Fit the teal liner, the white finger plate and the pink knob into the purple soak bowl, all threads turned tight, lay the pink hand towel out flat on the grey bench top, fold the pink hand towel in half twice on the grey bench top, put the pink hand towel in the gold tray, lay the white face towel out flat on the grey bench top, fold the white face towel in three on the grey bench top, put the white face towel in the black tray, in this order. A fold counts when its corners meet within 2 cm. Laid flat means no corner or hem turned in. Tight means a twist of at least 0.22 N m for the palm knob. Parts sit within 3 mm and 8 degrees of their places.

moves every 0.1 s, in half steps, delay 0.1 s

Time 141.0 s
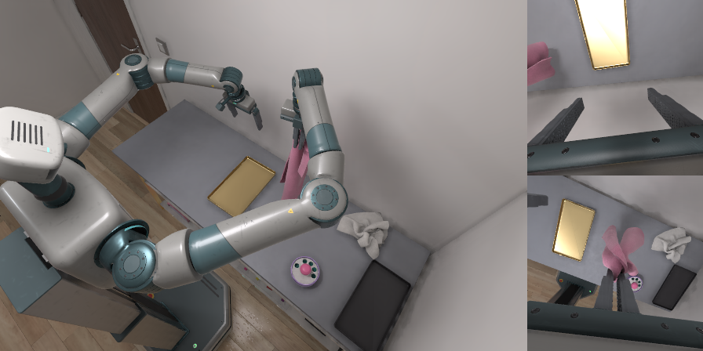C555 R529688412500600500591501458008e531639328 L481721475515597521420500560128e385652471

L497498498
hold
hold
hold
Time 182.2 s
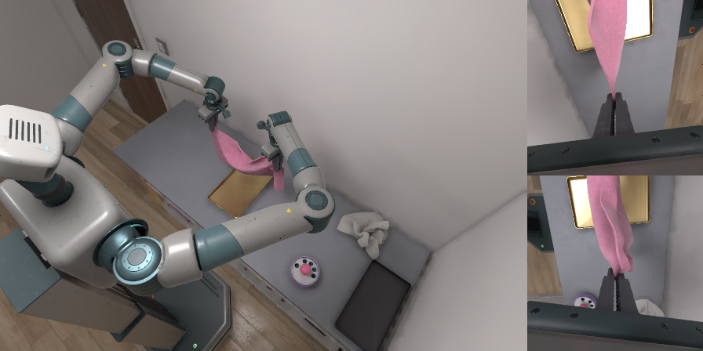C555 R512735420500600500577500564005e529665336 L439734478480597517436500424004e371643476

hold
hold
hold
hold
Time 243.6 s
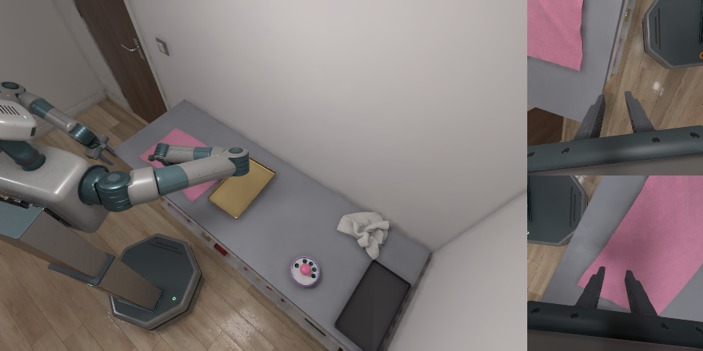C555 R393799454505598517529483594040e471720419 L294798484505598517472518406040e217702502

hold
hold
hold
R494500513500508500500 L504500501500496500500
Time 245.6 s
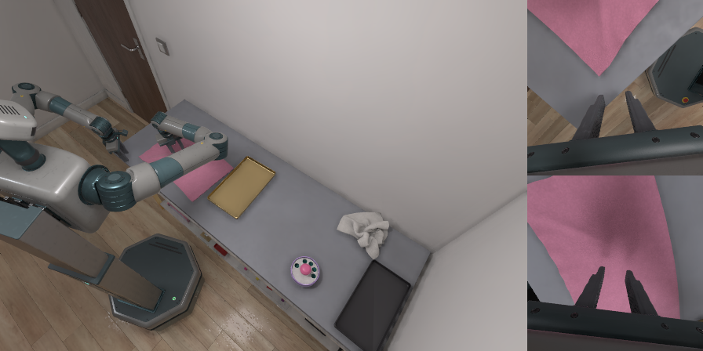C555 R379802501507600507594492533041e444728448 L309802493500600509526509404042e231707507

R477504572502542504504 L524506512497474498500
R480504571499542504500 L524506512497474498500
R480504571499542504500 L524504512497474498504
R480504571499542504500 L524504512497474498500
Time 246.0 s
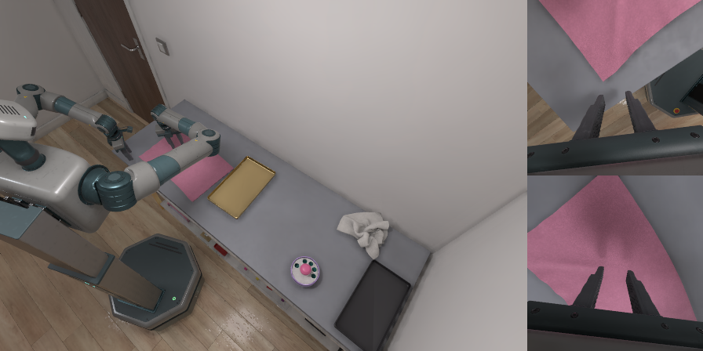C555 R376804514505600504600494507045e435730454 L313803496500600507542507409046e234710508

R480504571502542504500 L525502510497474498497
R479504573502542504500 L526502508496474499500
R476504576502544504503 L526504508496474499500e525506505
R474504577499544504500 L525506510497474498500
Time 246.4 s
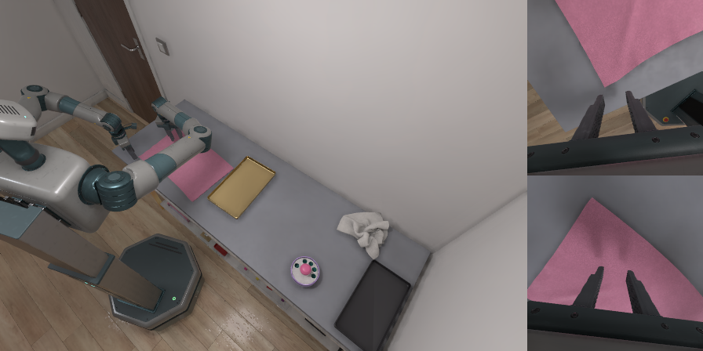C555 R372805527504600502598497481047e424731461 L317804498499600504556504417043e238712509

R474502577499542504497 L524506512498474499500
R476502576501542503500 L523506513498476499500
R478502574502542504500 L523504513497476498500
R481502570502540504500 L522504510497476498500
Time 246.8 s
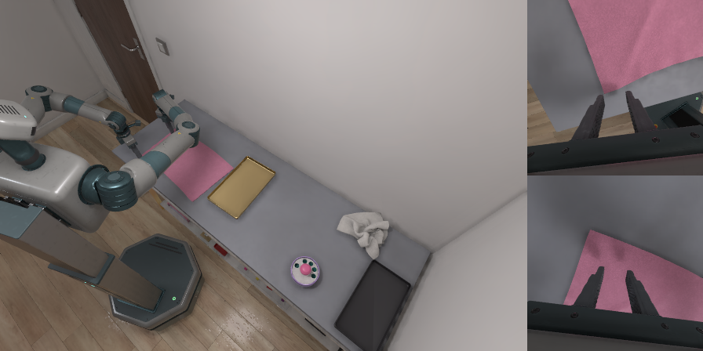C555 R367806541501600500590499456044e409730467 L321805500500600502568502426043e241713509

R482502561502534504500 L520504509497478498500
R487502547502528501500 L517502507498484499500
R489502534502520501500 L514502505498488499500
R494500520503512499500 L509500501
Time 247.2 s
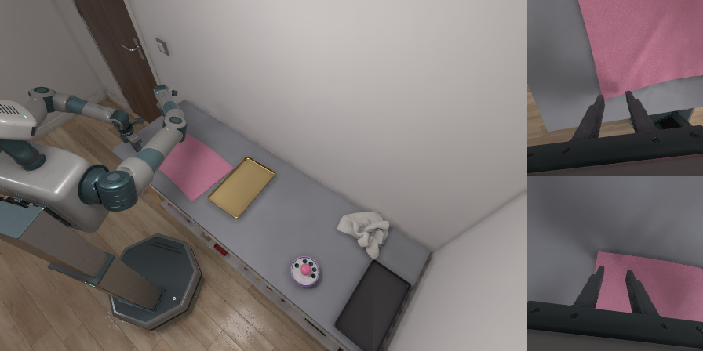C555 R365807551499600500580500440044e395727472 L324806502501600501575500434043e243715509

L506498499500496500500
hold
R502496497 L501498498
R502496497500500500500
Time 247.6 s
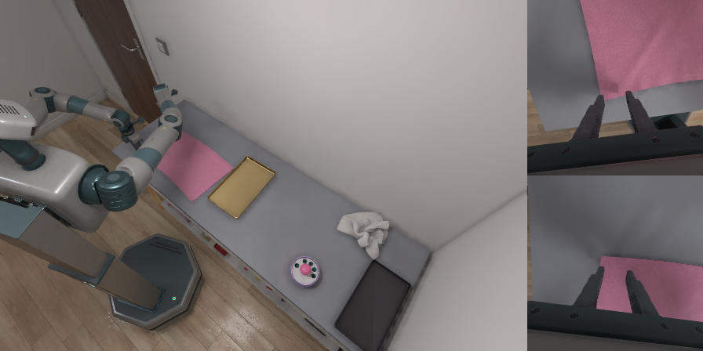C555 R364807552500600501579501438044e393726472 L325806502501600500577500436043e244715509

hold
hold
hold
hold
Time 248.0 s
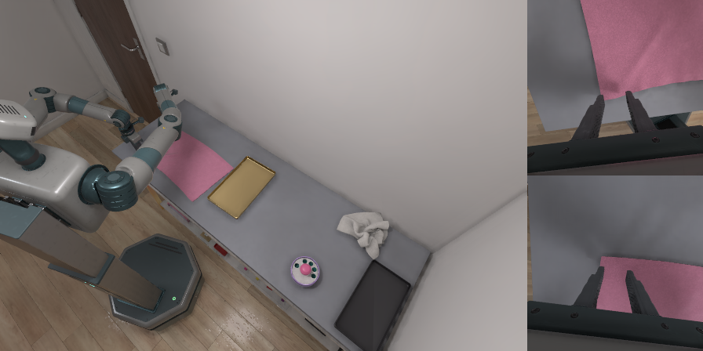C555 R364807552500600500579500438044e393726472 L325807502501600500577500436043e243715509

hold
R502496494 L502498497
R503496492
hold
L502496497
hold
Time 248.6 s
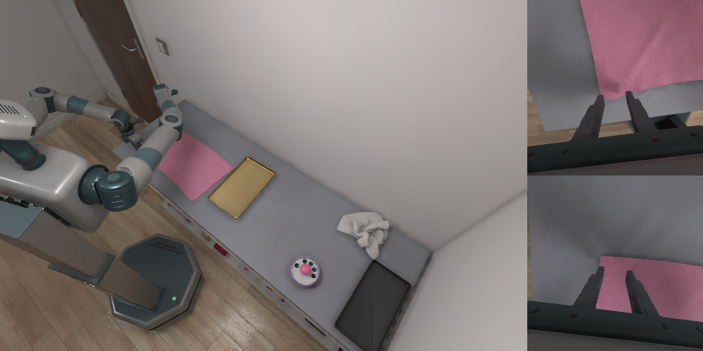C555 R364807552500600500579500438044e394726472 L325807502501600500577500436043e244715509

hold
hold
R499512497 L500516500
R498528499 L499532502
R498542499 L499544502499500502500
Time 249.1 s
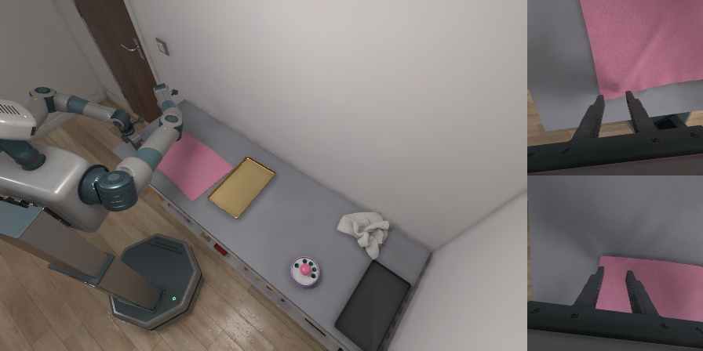C555 R364808552500600500579500438044e392727472 L325808502501600500577500436043e244716509

R499544502 L500546500
R500544500 L500544500
R500540500 L498542499e509520497
R502526497 L497528498
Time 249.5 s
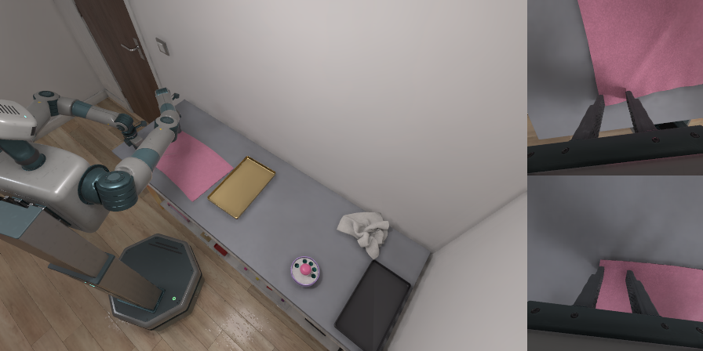C555 R364816553500600500579500438044e385729472 L325816503500600500577500436043e245721508

hold
hold
hold
R503500492500500500494 L502502497500500500495
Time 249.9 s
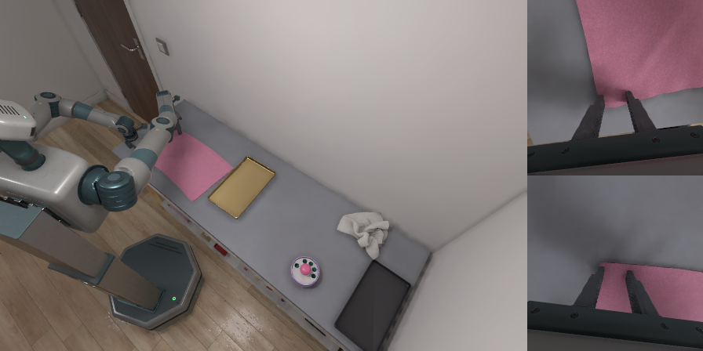C555 R364818553500600500579500438044e383730472 L325818503500600500577500436043e245721508

R504500491500500500490 L505502493500500500490
R505500489 L507502493
R507502490500500500491 L508502491501500503492
R508502488 L507502490
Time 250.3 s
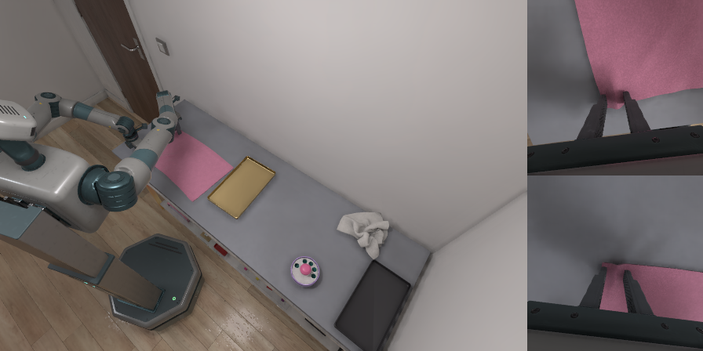C555 R364818553500600500579500438025e385730472 L325818503500600500577500436025e246721508

R508502488500500500494 L507500490500500500494
R509502487 L507502490
R509500487500500500494 L508502488500500500493
R509500487 L508502488
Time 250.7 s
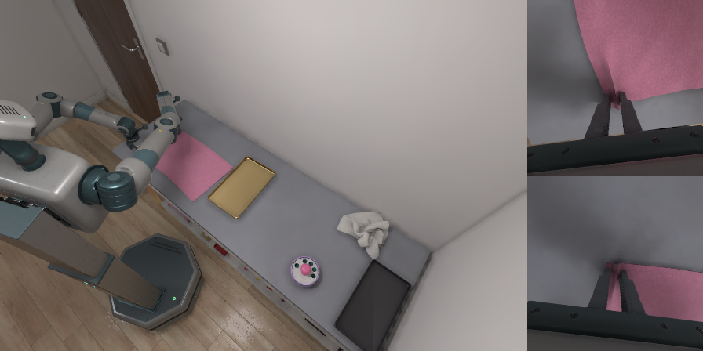C555 R365818552500600500579500438013e389731471 L326818502500600500577500436012e247722508

R509500487500500500496 L507502490499500502496
R509500487 L507502490
R508500488500500500497 L507502490
R507500490
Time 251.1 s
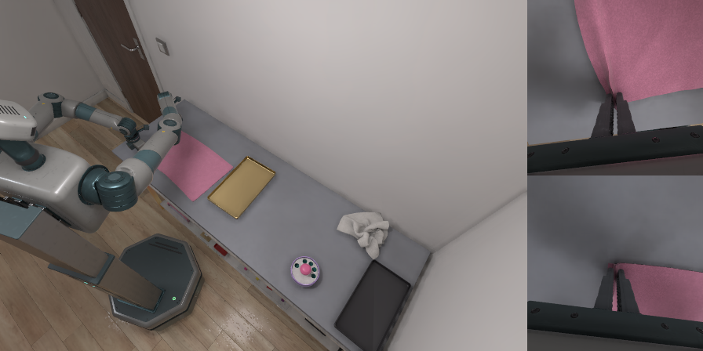C555 R366818551500600501579501439005e392732470 L327818501499600500577501436007e248722508

R506500492498500499503
hold
R502500494500500500495 L501502496500500500495
hold
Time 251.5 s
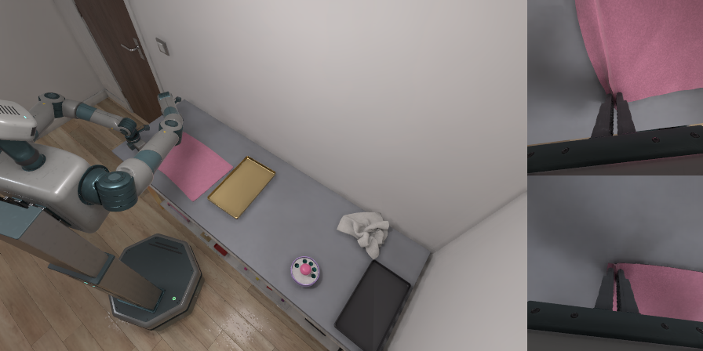C555 R367818550500600500579500438007e392732470 L328818500499600500577501436006e249722508

hold
hold
hold
hold
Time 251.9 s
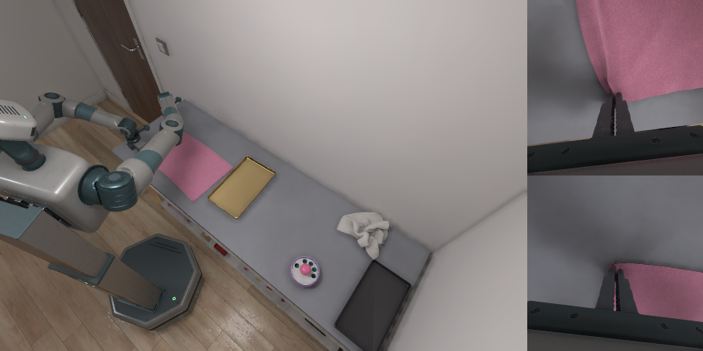C555 R367818550500600501579500439005e393732470 L328818500499600500577501436004e249722508

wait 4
R506486492 L505486493
R512468486 L510470490
R520446482 L516448484
R528430478 L519434479500500500500
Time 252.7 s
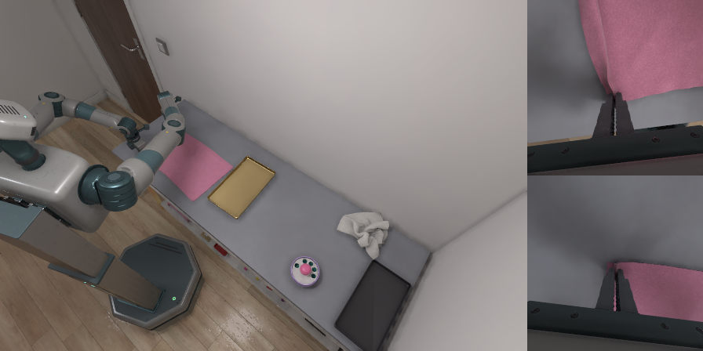C555 R368814549500600501579500439005e399731470 L329814499500600500577500436004e249720509

R530424474 L524426475
R532424471 L528428473
R534430468497500501500 L532430471
R538434466 L534432468e539464510
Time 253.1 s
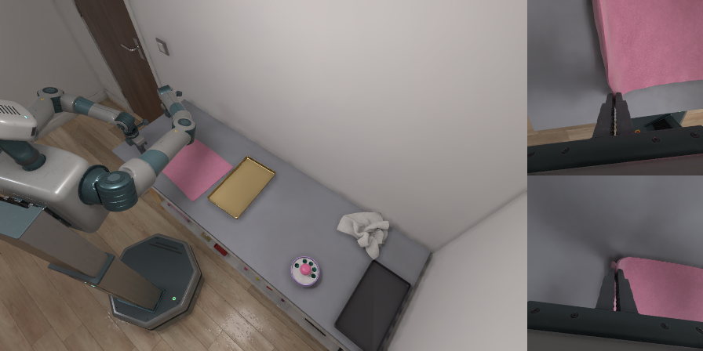C555 R374802545500600501579501439005e411727467 L334802495500600500577500436004e253715511

R542436461 L538436466
R547440457 L539440464
R549444454 L545444460
R551448455 L548448458
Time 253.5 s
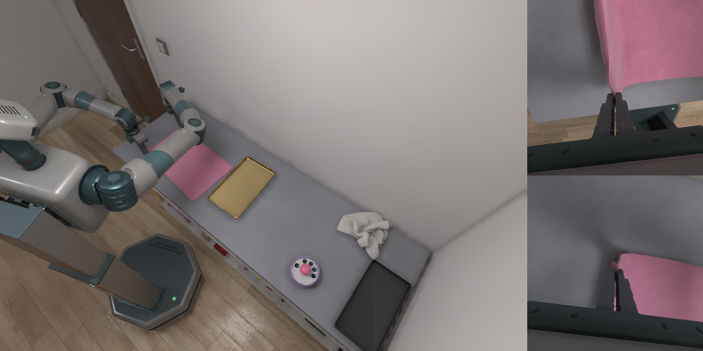C555 R381791538500600501579501439005e424723463 L340791489500600500577500436004e261709512

R554454454 L550454457
R556458451 L551460455
R558466448 L552464453
R561470447 L556468451
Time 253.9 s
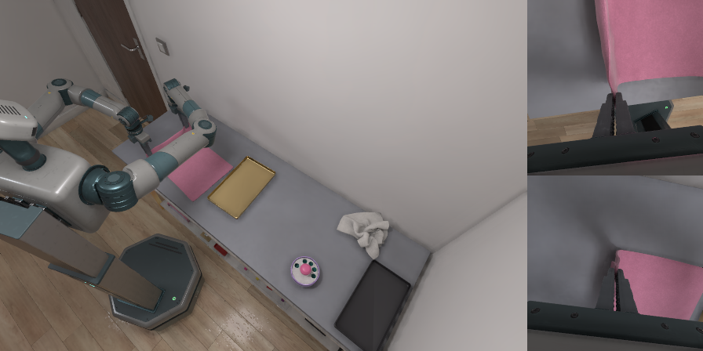C555 R391784530500600501579501439005e436721457 L349784482500600500577500436004e272706512

R561474447 L559474451e573486492
R562478446 L560482449
R560486444 L561490447
R561496443 L559498446
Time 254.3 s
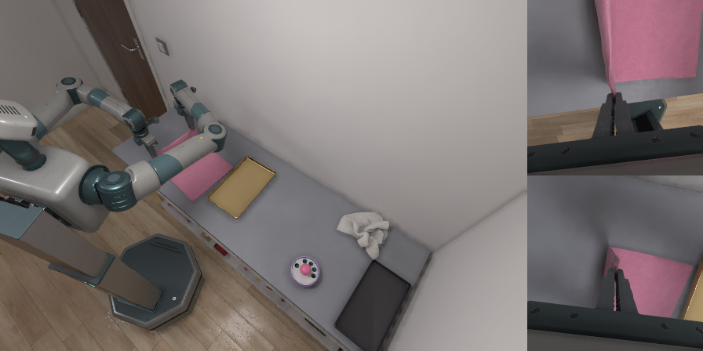C555 R402780521500600501579501439005e447720449 L360781473499600500577501436004e285704510

R561502443 L558502445
R562508446 L556506447
R559514446 L556512447
R558520445 L555518448
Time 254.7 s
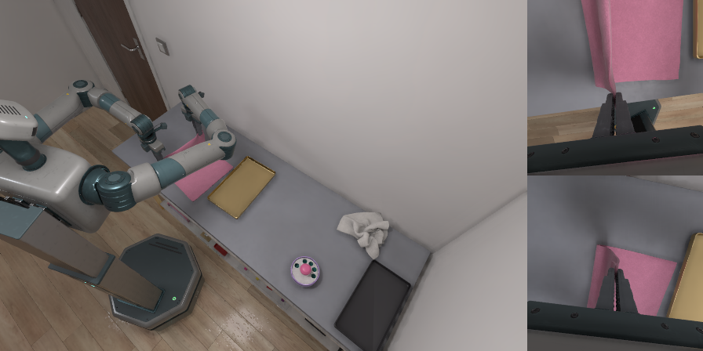C555 R413782512500600501579501439005e457720438 L371782464499600500577501436004e299706506

R556526447 L553528452
R555532448 L551536455
R553538452 L547544457
R550544457 L546546459
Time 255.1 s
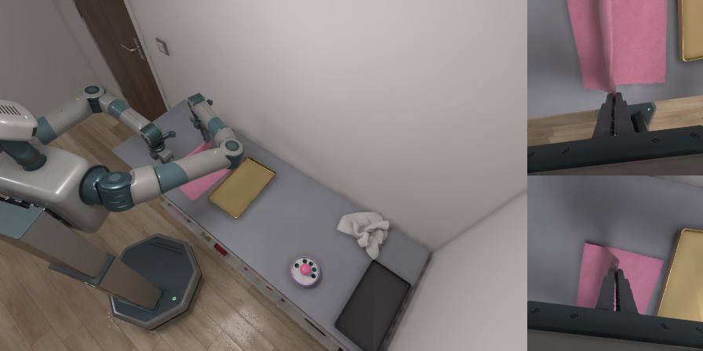C555 R424787503500600500579501439005e464722428 L380788456499600500577501436004e310711501

R543544462 L538544463
R537542467 L531540466
R527534475 L523532474
R519526479 L518526481
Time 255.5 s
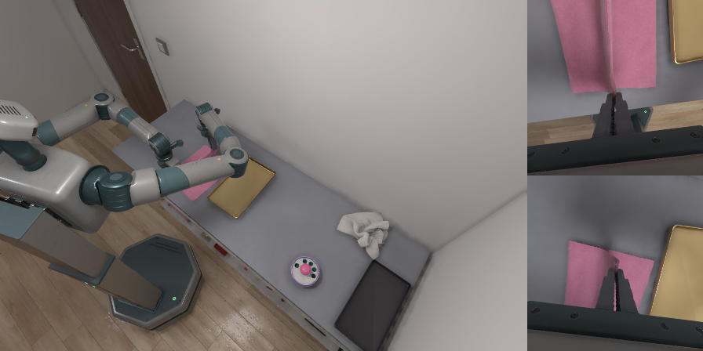C555 R431795497500600500579500439005e468725420 L387795450499600500577501436004e317716496

R511514488 L511514488
R503506492
L499500497
hold
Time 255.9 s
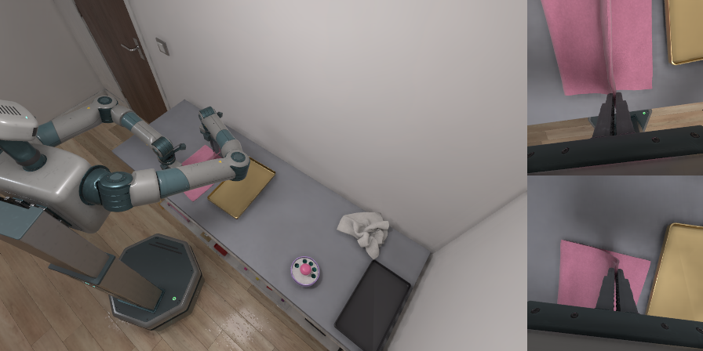C555 R432797495500600500579500439005e469726418 L388798449499600500577500436004e319718495

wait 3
R497498501 L496498499
R495498504 L493498500
hold
hold
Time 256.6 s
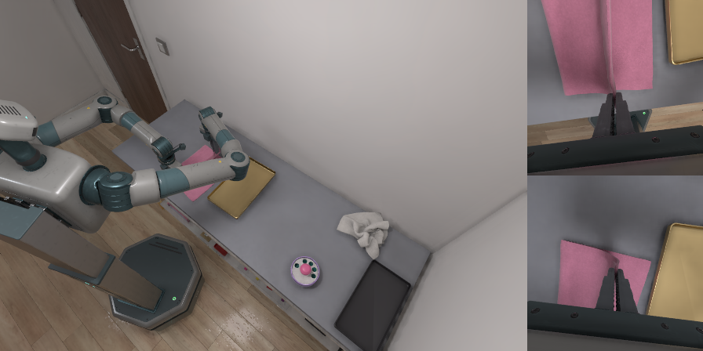C555 R432797496500600500579500439005e469726419 L388798449500600500577500436004e318718495

hold
hold
R501504496 L501504496
R506512492 L506512492
R508522488 L509522487
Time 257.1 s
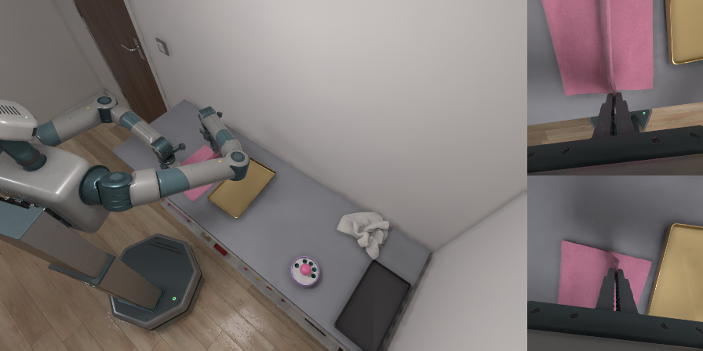C555 R432798496500600500579500439005e469726419 L388799449499600500577500436004e319718495

R512528486 L513528485
R512532486 L514530483
R513532485 L513530485
R513532485 L513532485
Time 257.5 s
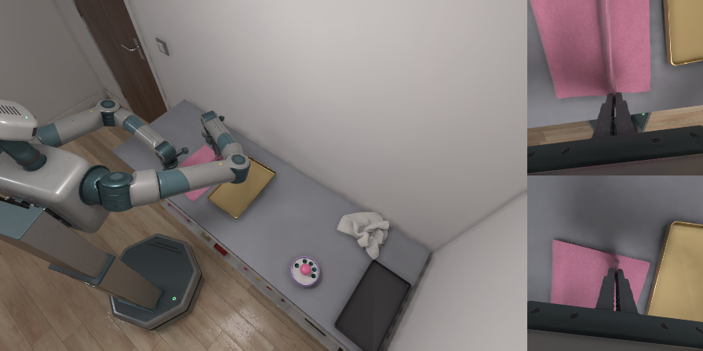C555 R435804493500600500579500439005e469728416 L391804446499600500577501436004e321722492

R512532486 L513532485
R512534486 L513534485
R512534486 L513534485
R512530486 L512532486
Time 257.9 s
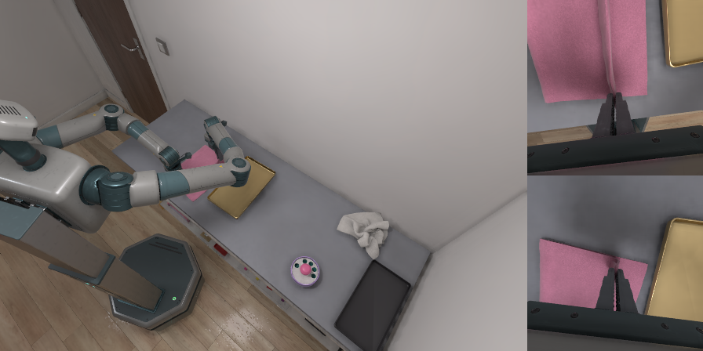C555 R437810491500600500579500439005e470730413 L394810444499600500577501436004e324726488

R511526488 L509526487
R508522491 L505522489
R505516493 L504516491
R502508497 L502510494
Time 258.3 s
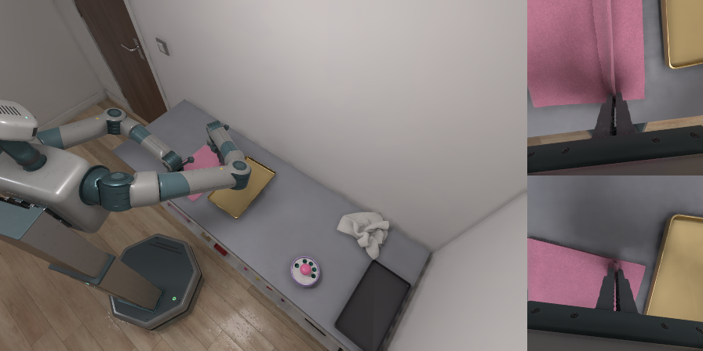C555 R439815490499600500579500439005e470732411 L395815442499600500577501436004e326729486

hold
L498500499
hold
hold
R502496497500500500535 L501496496500500500535
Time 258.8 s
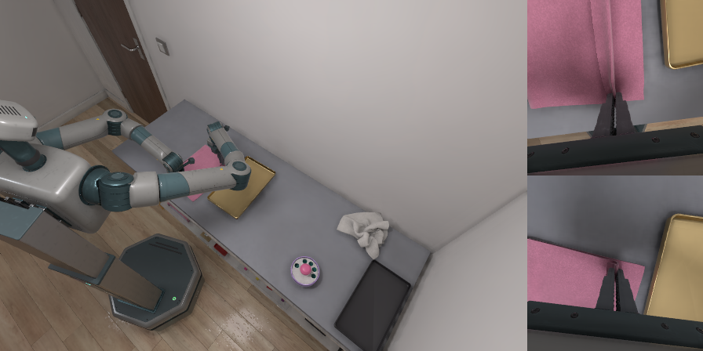C555 R439815489500600500579500439005e470732411 L396815442499600500577501436004e326729486

R505494493500500500540 L505494493500500500540
R510492490500500500540 L510492490500500500540
R511492488500500500535 L514492487500500500535
R510494490
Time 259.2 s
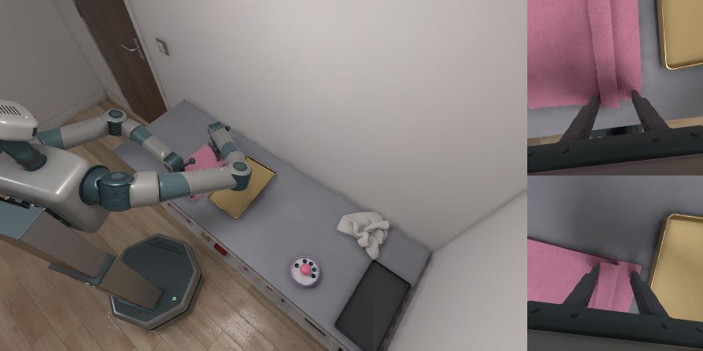C555 R441815488500600500579500439080e471731410 L398814440499600500577501436079e328729484

hold
hold
hold
hold
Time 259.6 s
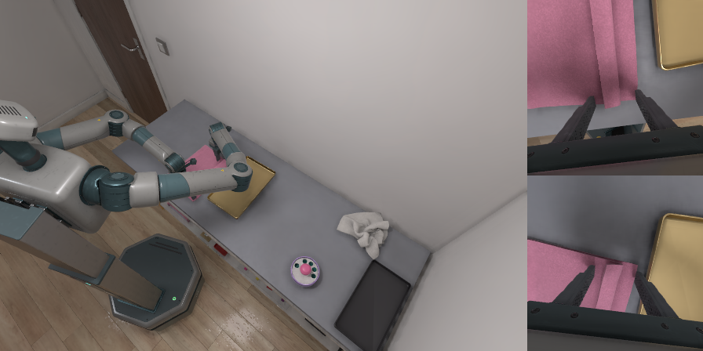C555 R442815488499600500579501439080e471731409 L398814440499600500577501436079e328729484

hold
hold
hold
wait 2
R496496499498500496503 L497498498498500496503
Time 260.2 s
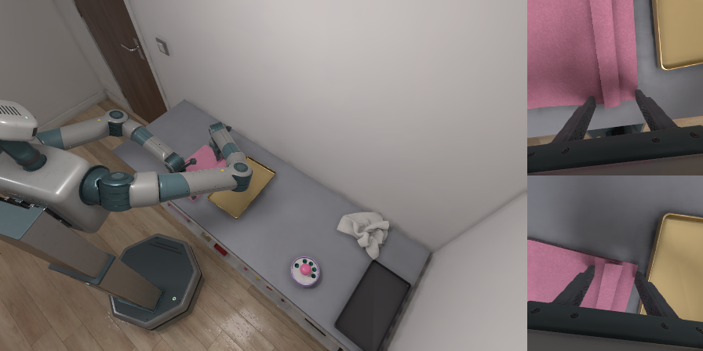C555 R442815488499600500579500439080e471731409 L398814440499600500577501436079e328729484

R497496501497500493495 L497498498496500495495
R494496501494500491500 L496498499494500491500
R496496502492500490490 L494496501492500490500
R494496501491500489500 L494496501491500489497
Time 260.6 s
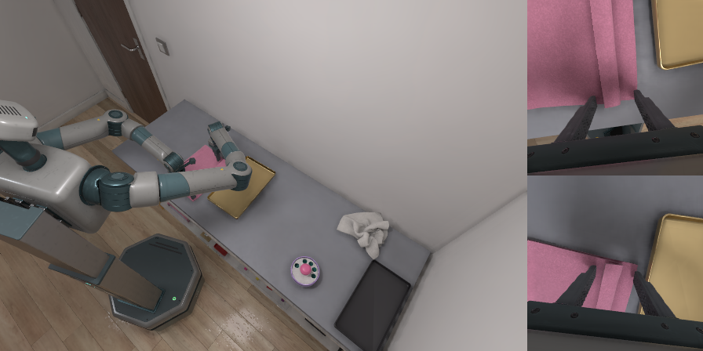C555 R442814488503600498579496439071e470731412 L398814440503600498577497436074e325730486

R496496499489500488497 L496496502489500488494
R496496499489500488500 L496496502489500488500
R496496499489500488497 L496498502489500488497
R496496499492500487500 L494498501491500489500
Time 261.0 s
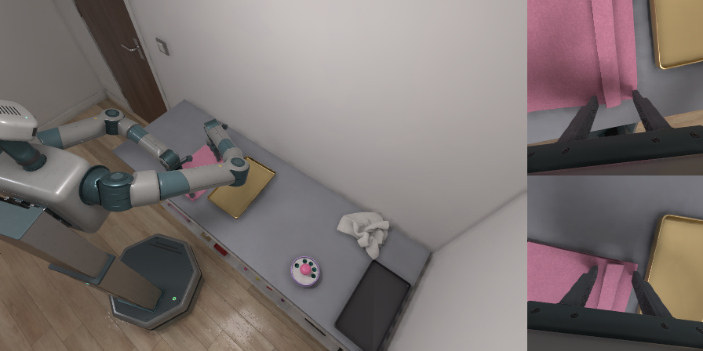C555 R441814488510599491578487439065e467732417 L398814440510599491576487436065e319732490

R496496499492500487497 L494498501492500487497e466508518
R497496501491500489500 L494496501490500486500
R497494501489500488497 L494496501489500488496
R494494501489500488500 L494496501489500488500
